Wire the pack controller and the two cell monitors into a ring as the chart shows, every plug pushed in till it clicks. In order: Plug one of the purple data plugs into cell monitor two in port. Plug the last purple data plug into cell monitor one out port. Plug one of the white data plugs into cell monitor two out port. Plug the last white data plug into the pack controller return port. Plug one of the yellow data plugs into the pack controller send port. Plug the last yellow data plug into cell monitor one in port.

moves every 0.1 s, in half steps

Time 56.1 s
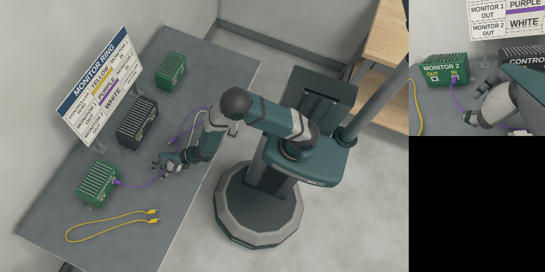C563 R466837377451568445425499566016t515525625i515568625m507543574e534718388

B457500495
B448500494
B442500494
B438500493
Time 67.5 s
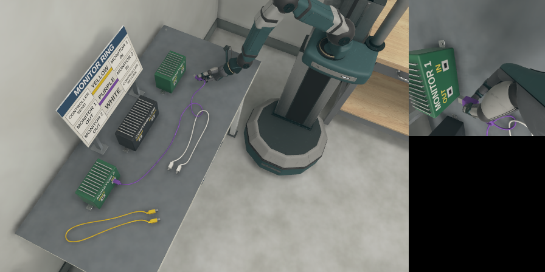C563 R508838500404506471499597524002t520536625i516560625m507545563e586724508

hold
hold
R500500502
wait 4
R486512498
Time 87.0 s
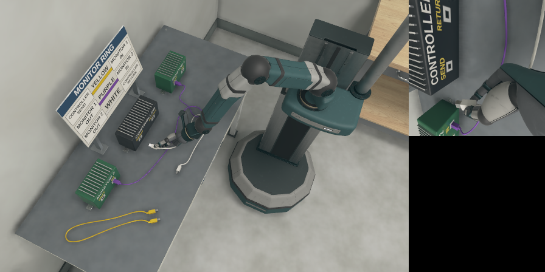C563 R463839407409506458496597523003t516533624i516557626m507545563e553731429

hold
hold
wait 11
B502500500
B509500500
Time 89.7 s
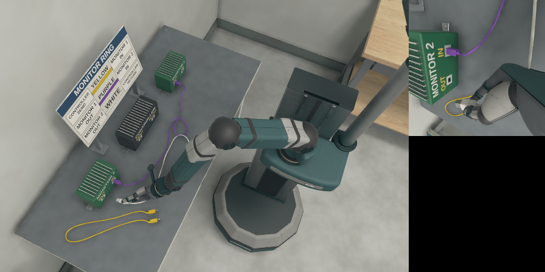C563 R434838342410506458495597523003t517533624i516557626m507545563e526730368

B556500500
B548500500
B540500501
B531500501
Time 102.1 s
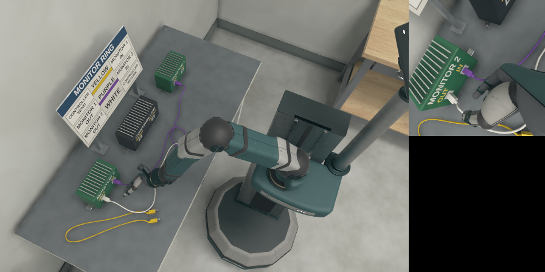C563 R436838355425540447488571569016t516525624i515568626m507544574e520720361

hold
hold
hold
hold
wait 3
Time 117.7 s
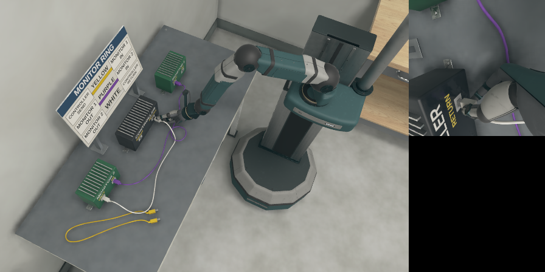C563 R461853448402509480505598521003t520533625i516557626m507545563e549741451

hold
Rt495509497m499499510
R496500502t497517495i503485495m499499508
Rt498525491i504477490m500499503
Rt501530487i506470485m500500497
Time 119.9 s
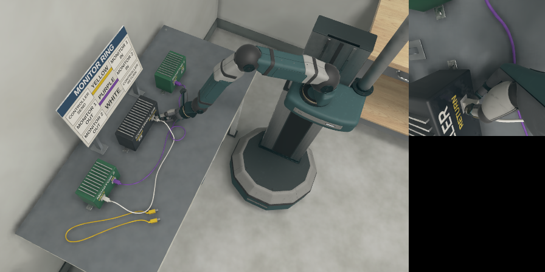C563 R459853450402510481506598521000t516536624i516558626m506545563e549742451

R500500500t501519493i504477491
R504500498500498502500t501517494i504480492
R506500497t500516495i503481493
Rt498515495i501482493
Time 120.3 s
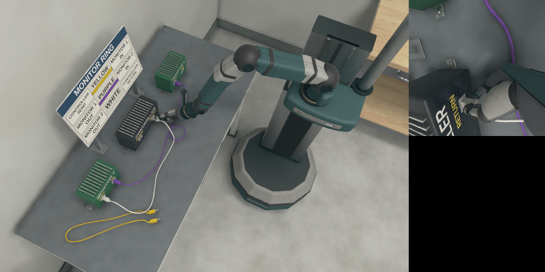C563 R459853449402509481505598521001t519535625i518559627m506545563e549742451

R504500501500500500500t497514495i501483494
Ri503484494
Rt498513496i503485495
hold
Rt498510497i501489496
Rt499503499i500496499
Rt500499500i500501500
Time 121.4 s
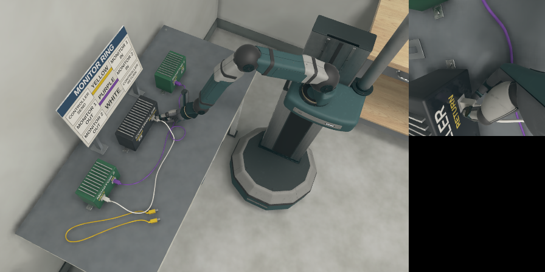C563 R460853449402509481505598521008t518531625i516563627m506545563e549742451

Rt498496499i499505499m500499507
Ri500501500m500500506
Rt499501500i500499500m500501505
Rm500501504
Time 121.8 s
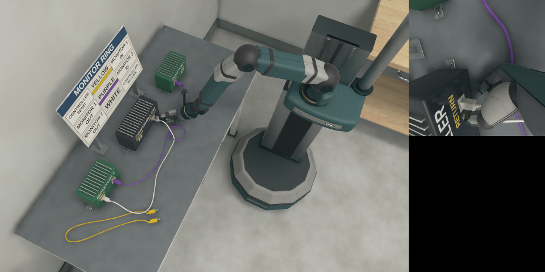C563 R460853449402509481505598521016t516525624i515569625m506543570e549742451

Rm500500502
R502498502m500500502
R509498511500502498500m500500501
R519496522501504494500
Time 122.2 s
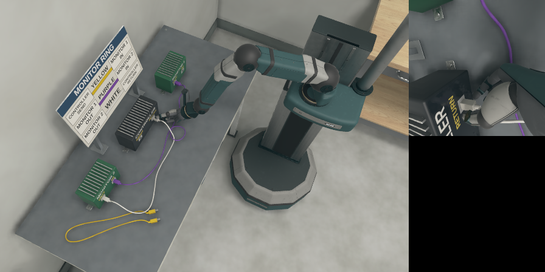C563 R460853450402509481505598521015t515525625i515569625m506543573e549741452

R530490529507500489500
R540482529513494488500
R546474527523482487500
R545470521533472486500
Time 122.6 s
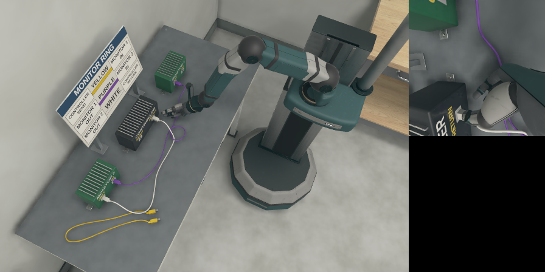C563 R469850456405520477512594531015t515525625i515569625m507543574e553733455

R537468509537462489500
R530466498540456495500
R525466493540456497500
R523470493538458497500
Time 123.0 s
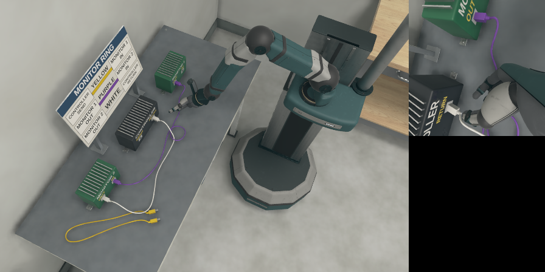C563 R476844456414533460505582557015t515525625i515569625m507543574e558723457

R519476494532464498500
R515482494524472497500
R508490497512486499500
R502496498504496500500
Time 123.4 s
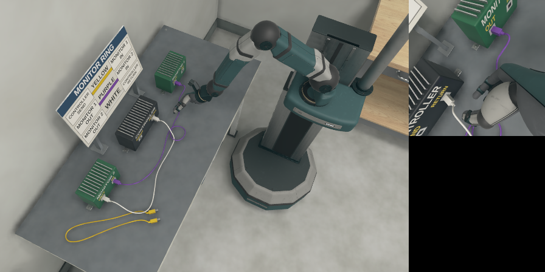C563 R480839455426544449490568573015t515525625i515569625m507543574e562719457

hold
hold
R496498482508486503500
R493496463521470505500
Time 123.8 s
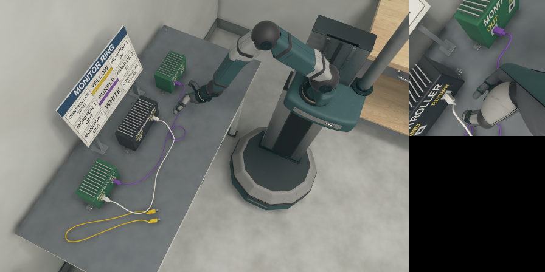C563 R480839453429545447486566574015t515525625i515569625m507543574e561719456

R489494445529458506500
R487492431535450508500
R486490421541444509500
R487490415544440511500
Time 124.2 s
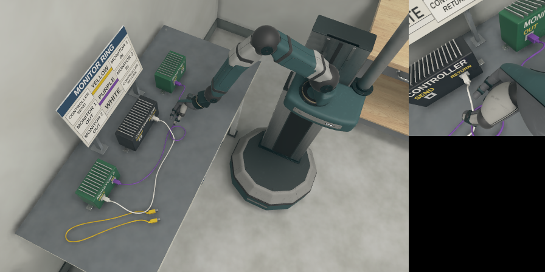C563 R478838439447557437455543578015t515525625i515569625m507543574e561719451

R487490411544440515500
R487492411544440515500
R487494409544442517500
R489496409544442517500
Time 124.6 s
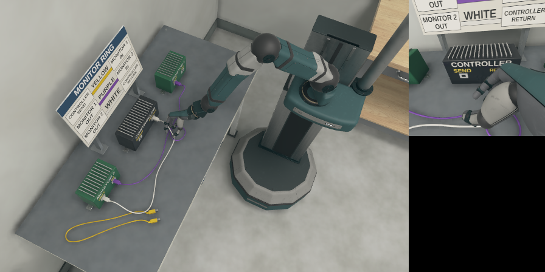C563 R476837420468574441420512559015t515525625i515569625m507543574e561721443

R491496408547442518500
R491496408547442520500
R493496408545444523500
R492498406545446523500
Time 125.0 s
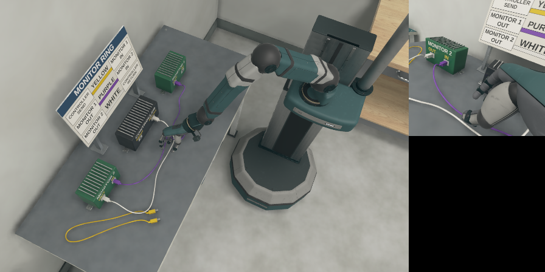C563 R474837401478588459403484518015t515525625i515569625m507543574e561723434

R494498406545446525500
R494498406546446527500
R496500406546448529500
R496502406546448531500
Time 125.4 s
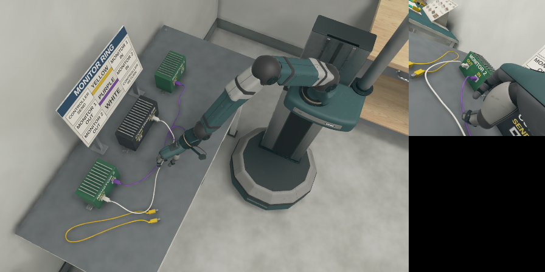C563 R473837385473594479408469476015t515525625i515569625m507543574e562728425

R499510407546450533500
R499518407545450535500
R499528407545452537500
R501536407545454539500
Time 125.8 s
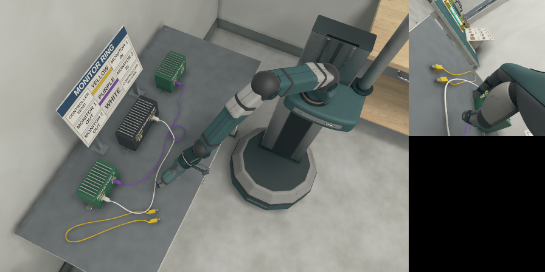C563 R471840363451587500439466428015t515525625i515569625m507543574e561736415

R501540411543456539500
R500540417539460537500
R502534431532468532500
R502526447523476525500
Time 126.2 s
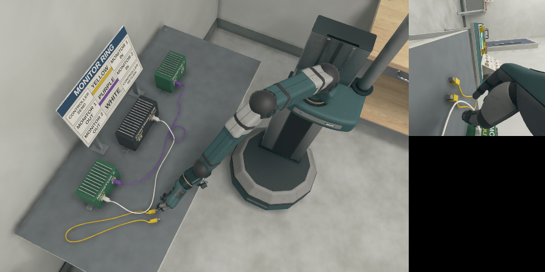C563 R470848346429570505472479406015t515525625i515569625m507543574e562750406

R503514471514486514500
R503506490
hold
hold
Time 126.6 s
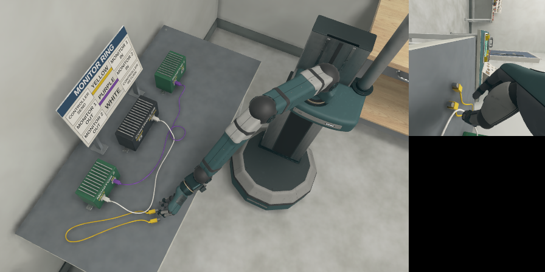C563 R470850342424565505479483404015t515525625i515569625m507543574e562754404

R486508498
R469516494498502500500
R461524493498504498500
R461526493
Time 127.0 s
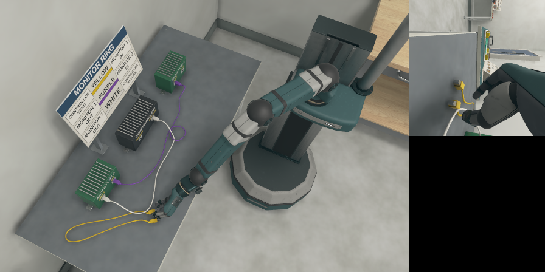C563 R464853341424565506478483404015t515525625i515569625m507543574e560761405

R473526495
R490526497
R500526500
R502524502
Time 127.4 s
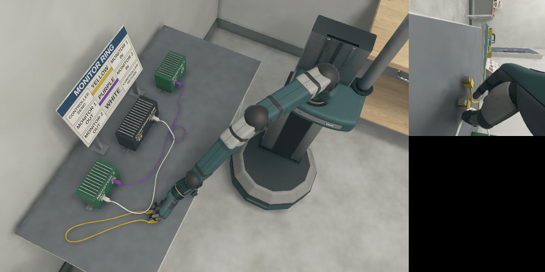C563 R461859340425565506477483404015t515525625i515569625m507543574e560770405

R502514500
R502506500500500500500
hold
hold
Rt501505500i500495500
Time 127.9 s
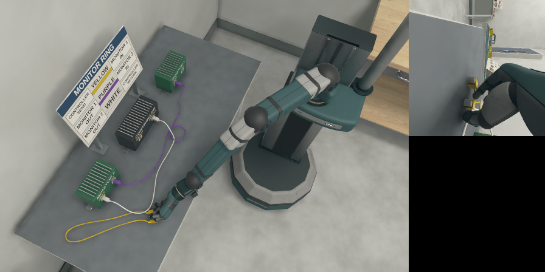C563 R461860340424565506477483404015t514526624i515569625m507543574e560771405

hold
Rt501506500i500495500
Rt501505500i500494500
Rt501505500i500495500
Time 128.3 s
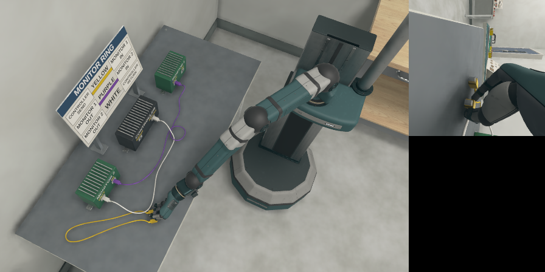C563 R461861341424565506477483404007t514531625i515563626m507543574e560771405

Rt501505500i500494500
Rt502504499i501496499
Rt502510497i502490497m500500498
Rt502514495i502486495m500500497
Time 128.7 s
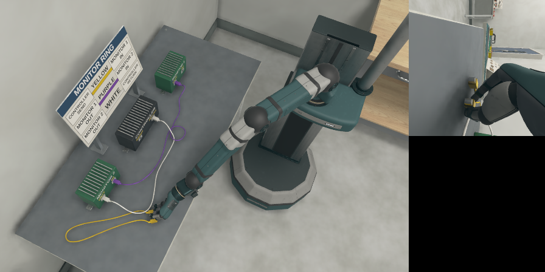C563 R461861340424565506477482404004t514533625i516560626m507543574e560771405

Rt501509497i501492497m500500497
Rt501505498i501494497m500500497
Rm500500497
Ri501493498m500500497
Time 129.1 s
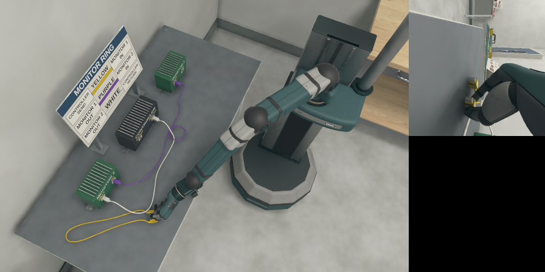C563 R461861340424565506477482404003t515534624i516560625m507543570e560772405

Rm500500497
hold
R500490502m500500497
R505474505502500502500
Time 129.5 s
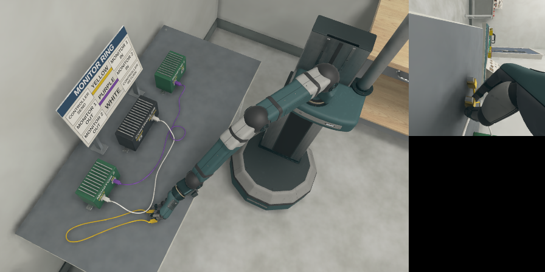C563 R461860340424565506477482404003t515533624i516560625m507544567e560771405

R518472518504498501500
R539484536508498499500t499506499i501494498m500501498
R555494552512498497500i501493498
R564498561514496496500t501509498i502491497
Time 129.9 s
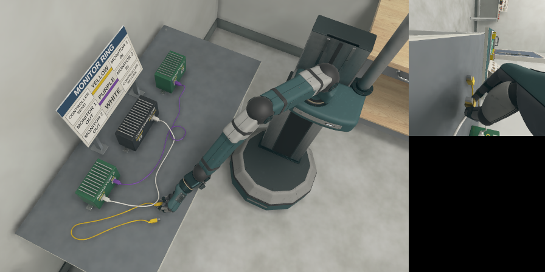C563 R469856347424565509479488403004t515533624i516560625m507544564e560757406

R566500560516496496500t501510497i501490497m500501499
R561502557514496496500t502512496i502488496
R546504547509498495500t501513496i502487496
R530510533507502491500t501514495i503485494
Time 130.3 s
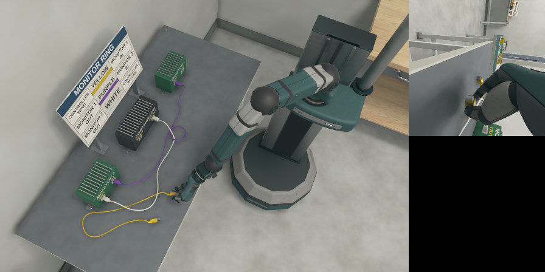C563 R482856359426566513481497402003t516535624i516560625m507545563e562745408

R516516518502504488500t500511497i502487496
R505522509500508484500t500506498i501492497m500500499
R498516502498508486500t499504499i500494498
R498508500m500499500
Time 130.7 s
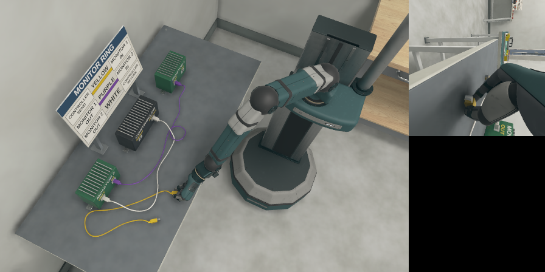C563 R484860362433573516476500403004t515534624i516560625m507545562e562745408

hold
Rt500506498
hold
Rt500504499i501496499m500500501
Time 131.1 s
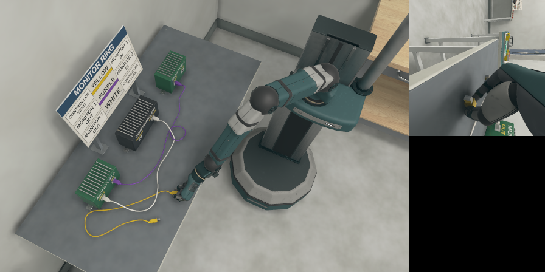C563 R484860362434573516476500403003t515534624i516560625m507544563e562745408

Rt500503499i501497499m500500502
R498500500498504496500m500500503
R498500500495510489500i500497499m500500503
R496498499490516481500
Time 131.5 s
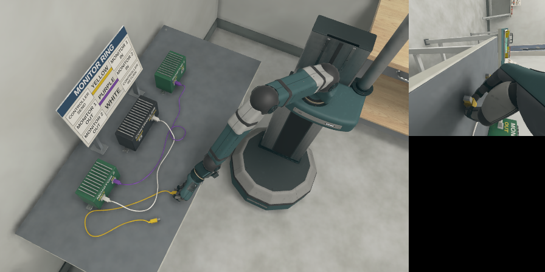C563 R484860362437576516473499404004t515533624i516560625m507544566e562745409

R494498499487522473500m499500502
R494498501486526469500
R494498501484528470500
R494500501484530470500
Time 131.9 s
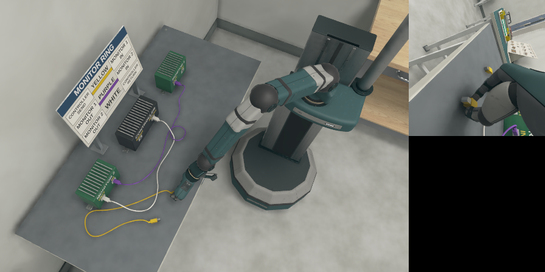C563 R484860362461590517452496412004t514533624i516560625m506544567e562744410

R494500501484532472500
R494500501483532474500
R494500503483534476500t501503500m500500501
R494500503481534478500
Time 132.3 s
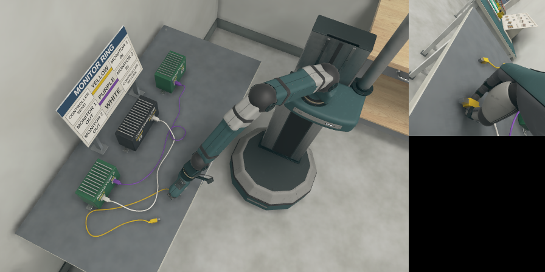C563 R483860362483598512431497427004t514533624i516560625m506544568e560745411

R496500502480536482500
R497500504478536485500
R497502504476536487500
R499502504476536487500
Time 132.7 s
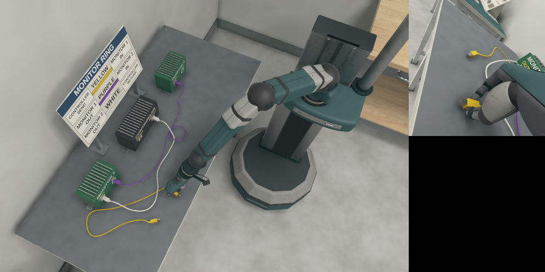C563 R483860362497600497414496449004t513533624i516560625m506544568e560745412

R499502506476536487500
R499504506476536489500t504503499
R499504506474536489500
R501504506473534491500
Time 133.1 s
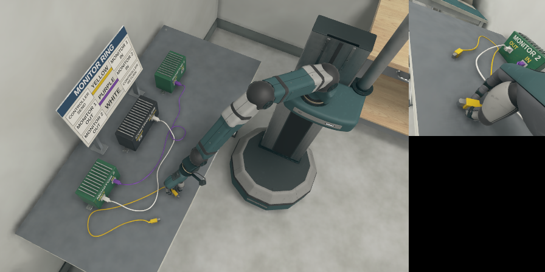C563 R483860362502597478403497475004t514533624i516561625m506544568e559745413

R501504506471534494500
R501506506469532496500
R503506506468532498500
R503508506466530500500
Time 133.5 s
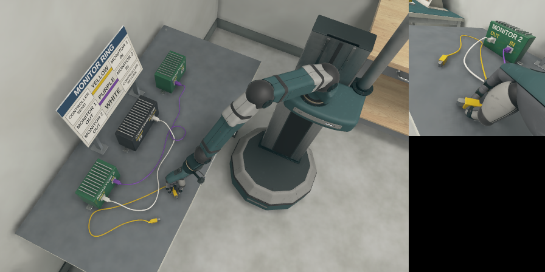C563 R483861362498591458400497498004t515534624i516561625m506544568e559745414

R503508506466528502500
R505510505464526502500
R505510505464524504500
R502510504468520504500t500501500i500497499
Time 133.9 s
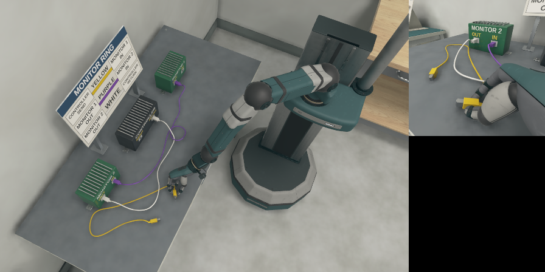C563 R484861363485575435402498520004t516534624i516561625m506544568e558747414

R502508504474516501500
R502508502482512500500
R500506502
hold
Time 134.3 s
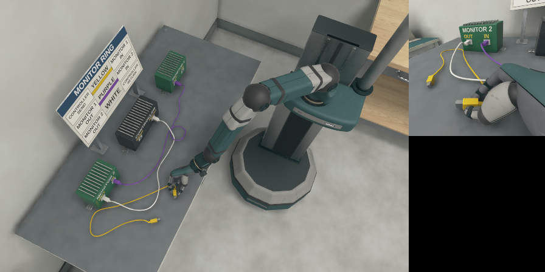C563 R483861363480567428404501527004t516533624i516561625m506544568e557750414

R500504500500500502500
hold
hold
R500486500t500506498i501493498
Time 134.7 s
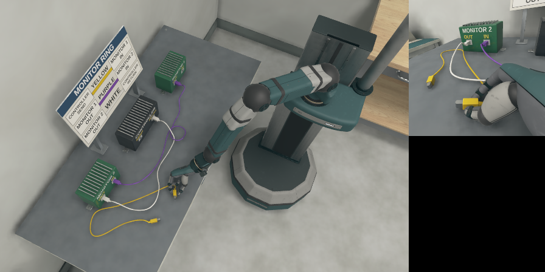C563 R484861363480566428404500527004t516533624i515561625m506544568e557750414

R500466500t500511497i502487497m500500499
R499450504498502498500t501512496i502487496m500500497
R497444510494506497500t500507498i501492498
R490442530482518488500t500505499i501494498m500500497
